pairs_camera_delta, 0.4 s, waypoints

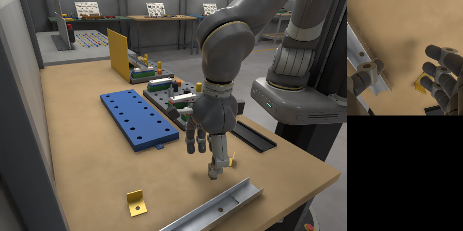R 83 101 532, -3 85 53, -18 -52 83, 64, tips 0 -47 176, 30 41 178, 0 40 178, -30 40 178. Base. Camera 1282, 3 -87 -48

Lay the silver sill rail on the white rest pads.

position x=+7 y=+69 z=-87 rotation rx=+0.1 ry=-21.0 rz=-11.6 grip=-4 thumb thumb_x=+0 thumb_y=+4 thumb_z=+0 index index_x=+0 index_y=+0 index_z=+0 middle middle_x=+0 middle_y=+1 middle_z=+0 ring ring_x=+0 ring_y=+1 ring_z=+0 | base forward=+0 left=+0 turn_left=+0.0
